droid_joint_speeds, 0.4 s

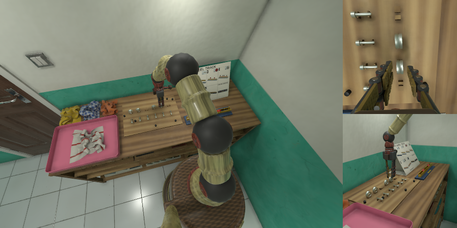R joints -9 34 29 76 0 41 -81, 676 102 74, 0 0 -100, 100 0 0, 32. Torso joints 255. Base. Camera 47 176 931, 50 -13 -86, -25 -97 0

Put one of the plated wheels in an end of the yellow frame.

[0.00, 0.04, 0.01, -0.02, 0.00, -0.04, 0.00, 0.76, 0.000, 0.000, 0.000, 0.000]
